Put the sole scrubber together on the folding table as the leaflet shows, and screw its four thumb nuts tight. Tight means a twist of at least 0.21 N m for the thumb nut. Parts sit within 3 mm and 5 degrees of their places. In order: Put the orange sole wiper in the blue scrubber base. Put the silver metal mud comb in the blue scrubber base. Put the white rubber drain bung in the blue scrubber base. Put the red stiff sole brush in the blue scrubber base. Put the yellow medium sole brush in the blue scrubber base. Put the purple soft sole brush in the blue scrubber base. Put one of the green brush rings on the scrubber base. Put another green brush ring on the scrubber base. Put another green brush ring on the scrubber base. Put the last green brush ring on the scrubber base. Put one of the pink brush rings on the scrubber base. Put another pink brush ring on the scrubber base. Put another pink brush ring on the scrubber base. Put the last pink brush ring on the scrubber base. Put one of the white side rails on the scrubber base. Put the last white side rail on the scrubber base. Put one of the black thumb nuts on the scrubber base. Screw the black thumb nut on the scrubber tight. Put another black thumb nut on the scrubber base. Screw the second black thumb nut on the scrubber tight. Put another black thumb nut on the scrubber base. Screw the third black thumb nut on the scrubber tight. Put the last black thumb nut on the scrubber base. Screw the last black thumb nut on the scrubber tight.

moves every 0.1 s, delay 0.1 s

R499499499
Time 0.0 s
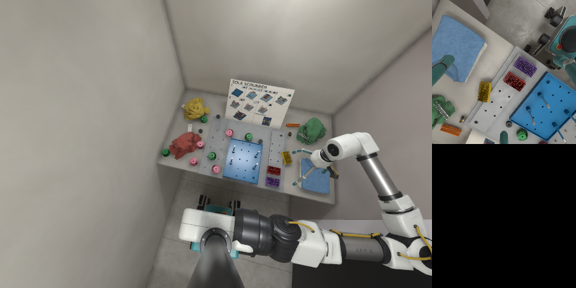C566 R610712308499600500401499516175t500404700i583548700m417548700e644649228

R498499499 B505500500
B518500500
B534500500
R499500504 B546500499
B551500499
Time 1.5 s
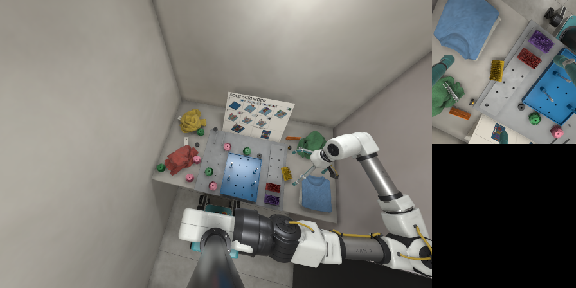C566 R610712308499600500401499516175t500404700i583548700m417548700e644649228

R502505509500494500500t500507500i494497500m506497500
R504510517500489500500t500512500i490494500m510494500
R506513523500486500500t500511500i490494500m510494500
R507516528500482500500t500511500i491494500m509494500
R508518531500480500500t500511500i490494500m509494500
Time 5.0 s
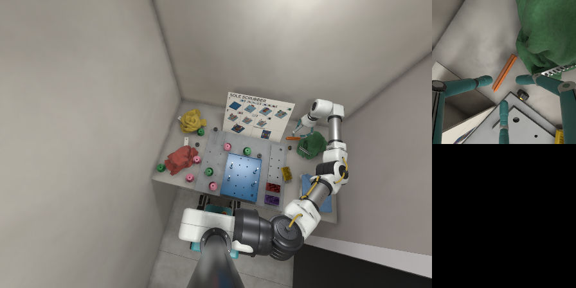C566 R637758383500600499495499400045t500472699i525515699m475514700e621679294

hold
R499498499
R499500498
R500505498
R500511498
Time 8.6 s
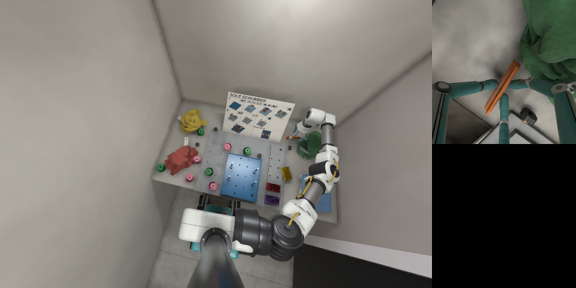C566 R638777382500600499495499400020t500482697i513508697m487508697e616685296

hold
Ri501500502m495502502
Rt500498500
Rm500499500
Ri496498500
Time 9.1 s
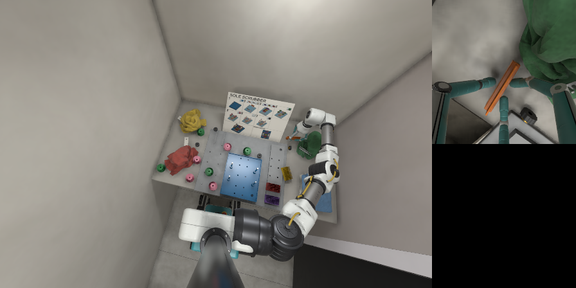C566 R638777382500600499495499400026t500478700i514508699m482510699e616685296

Ri496498500m500501500
Ri496498500
Ri496498500
Ri496498500
Ri496498500
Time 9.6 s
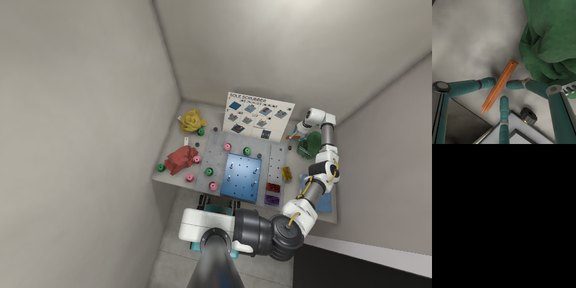C566 R638777382500600499495499400023t500478700i509505699m482511699e616685296

Ri496498500
Ri496497500
Ri496497500
Rt500508498i492495496m509494497
Rt500516495i483490491m519489493
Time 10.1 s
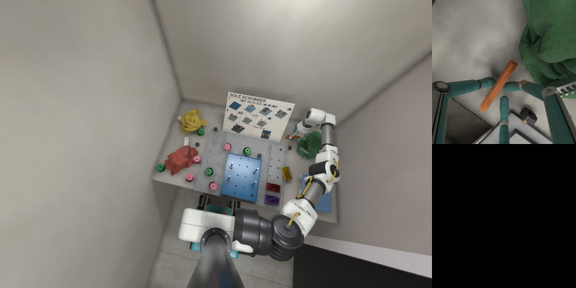C566 R638777382500600499495499400017t500478700i503503699m484510699e616685296

Rt500522492i477486486m525485489
Ri481485488m518489492
Rt500519494i479483488m518491493
Ri480483488
R499497498
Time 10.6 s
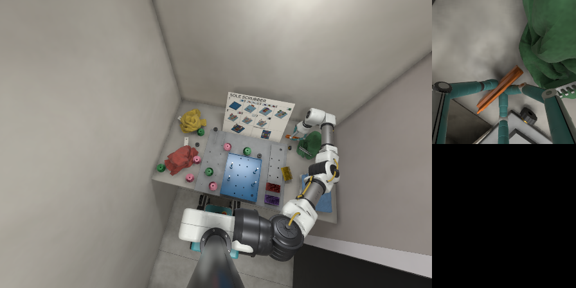C566 R638777382500600499495499400008t500483697i499505698m492504696e616685296

R498490499
R498481499
R498469499
R497460498
R489456495
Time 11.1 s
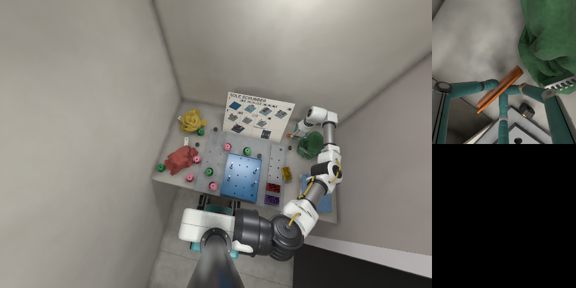C566 R638769382500600500495500400008t500484697i499505698m492504696e619683294

R479457491
R466468484500499500500
R456481479
R449492476501499500500
R447496475501499500500
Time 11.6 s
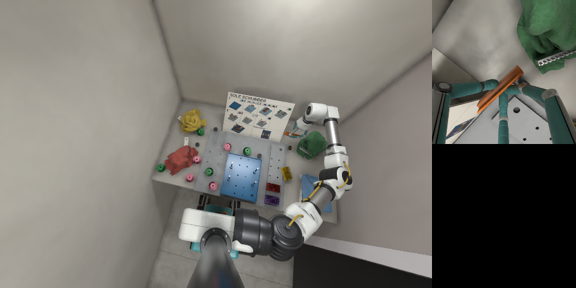C566 R628758378501600500496500400008t500484697i499505698m492504696e624681288

R446498474501499500500
R445498473
R444498474500498500500
R444499475500498500500
R445498475
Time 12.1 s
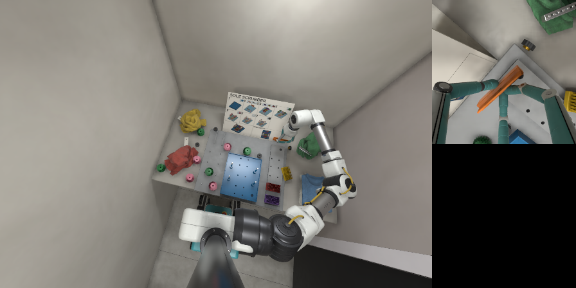C566 R604758368502600502498502400008t500484697i499505698m492504696e628684280

R445498475501499500500
R446497474501499500500
R446497474501499500500
R446498474
R446499475501499500500
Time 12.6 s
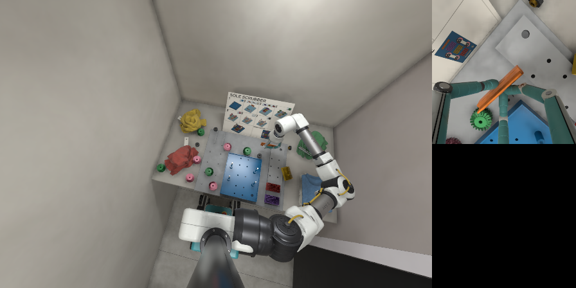C566 R585757359502600504499504400008t500484697i499505698m492504696e628687279

R445498476501498500500
R445497476
R445497475e486516510
R447498475500499500500
R451502476
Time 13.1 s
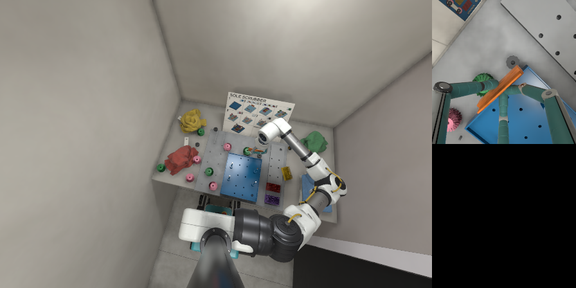C566 R561757348503600505501505400008t500484697i499505698m492504696e622693284

R458506480501499500500
R469514485
R480519490
R490520494m518491492
R496517496
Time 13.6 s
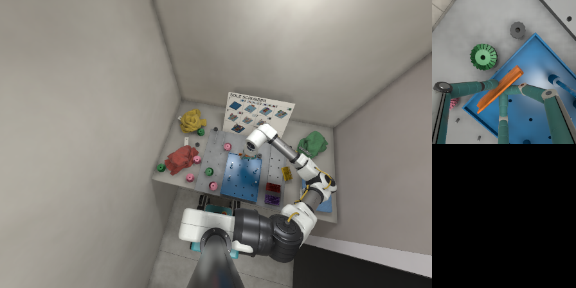C566 R550761343503600506502506400008t500484697i499505698m491504696e618698286

hold
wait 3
R499499500
hold
R499500500
R500502500499499500500
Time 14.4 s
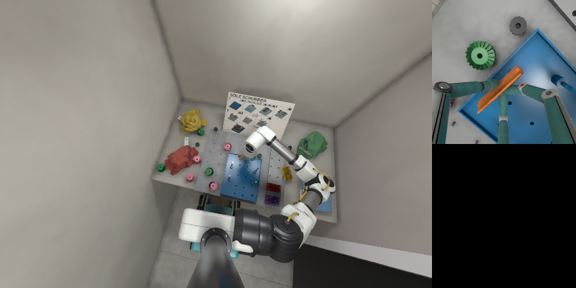C566 R549765343502600506502506400008t500484697i499505698m491504696e618699285

R500505500
R501507500498499501500
R501508500498499502500
R501507500498499502500
R501506500498499502500
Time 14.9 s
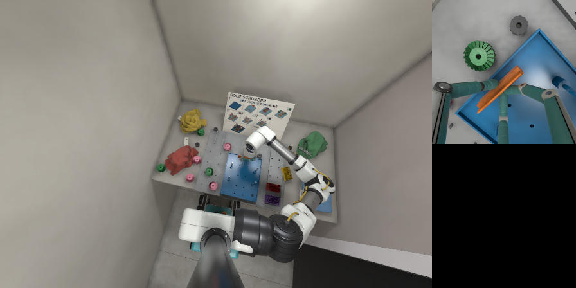C566 R550768343501600503503503400008t500484697i499505698m491504696e618700284

R500505500
R500504500499500501500
hold
hold
hold
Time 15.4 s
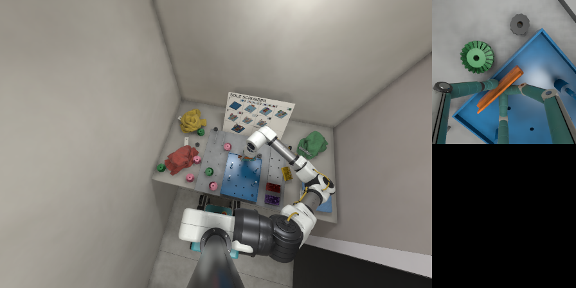C566 R550770343499600502504502400008t500484697i499505698m491504696e617700284

hold
hold
hold
R499500499
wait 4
R498499498
hold
hold
